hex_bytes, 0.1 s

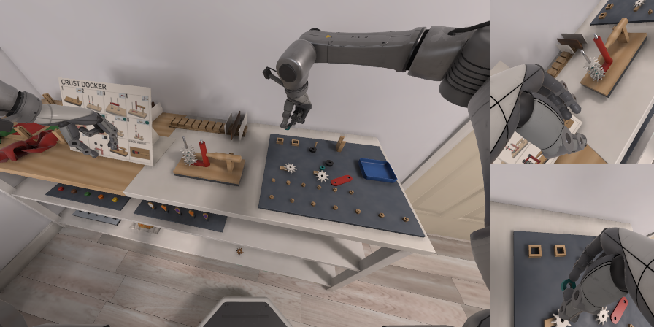R 156 366 539, -18 97 -15, 72 24 65, 4, tips 17 36 123, 19 65 123, 7 49 68, -11 47 60. L -404 327 376, 0 100 0, -63 0 -78, 30, tips 15 -28 135, 26 -74 136, 7 -74 135, -11 -44 71. Base. Head 0 46. Camera 530, 0 72 70, 100 0 0

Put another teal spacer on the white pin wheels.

8A472E81F8037E879AFF7800800800800800800800800800800800800800800800800800800B67800800800800800800800800800800800800800800800800800
